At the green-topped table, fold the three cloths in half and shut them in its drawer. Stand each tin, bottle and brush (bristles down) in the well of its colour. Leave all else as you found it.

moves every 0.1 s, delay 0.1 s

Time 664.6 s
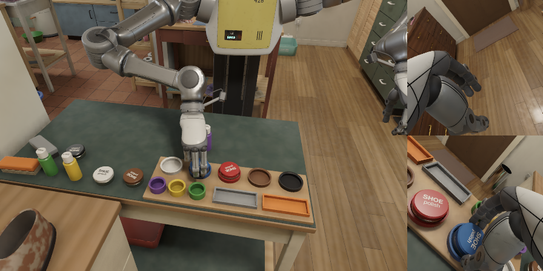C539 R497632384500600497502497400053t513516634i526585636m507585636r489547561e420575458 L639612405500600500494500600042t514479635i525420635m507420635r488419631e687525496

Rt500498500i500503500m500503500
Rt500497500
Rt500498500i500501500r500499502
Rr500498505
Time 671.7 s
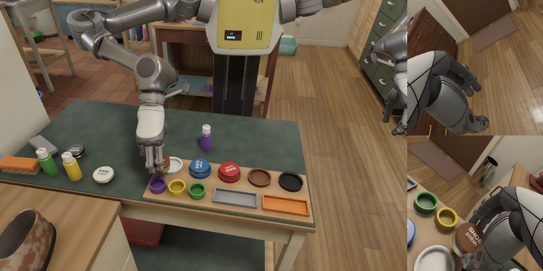C539 R473621378500600498495498400049t513519634i526584635m507583636r489546560e408564467 L639612405500600500494500600042t514479635i525420635m507420635r488419631e687525496

R543496503500495500500t500517497e521505478
R543497503500495500500t500517497e522504478
R543498502500495500500t500517497e524506478
R542500501500495500500t500517497e524506479
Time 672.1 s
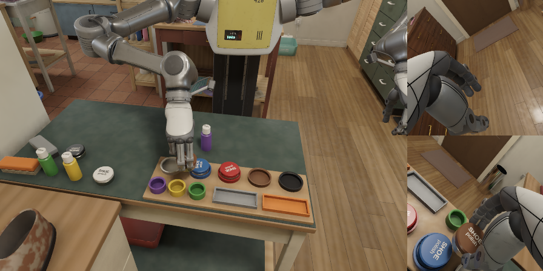C539 R491620378500600498503498400049t513519634i526584635m507583636r489546560e416566459 L639612405500600500494500600042t514479635i525420635m507420635r488419631e687525496

R542499500499496499500t500517497e526505479
R544499500499495499500t500517497
R545500500500495500500t500517497
R544501499500495500500t500517497
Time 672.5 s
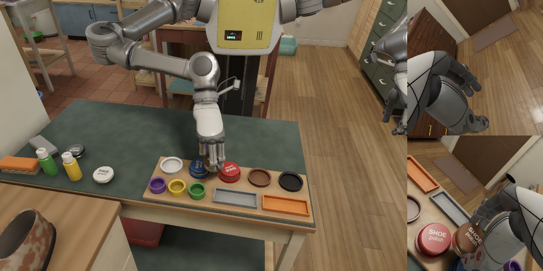C539 R507620378500600497509497400049t513519634i526584635m507583636r489546560e427568450 L639612405500600500494500600042t514479635i525420635m507420635r488419631e687525496

R542502499500495499500t500517497
R539502499499495499500t500517497e530504484
R535503500499496500500t500517497
R531504500500497500500t500517497
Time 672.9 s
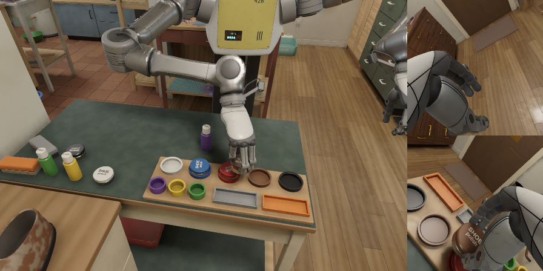C539 R528622377500600497517497401049t513519634i526584635m507583636r489546560e440571443 L639612405500600500494500600042t514479634i525420635m507420635r488419631e687525496

R526507501500498500500t500517497
R520511501499498499500t500517497
R514512501t500517497
R509510502t500517497
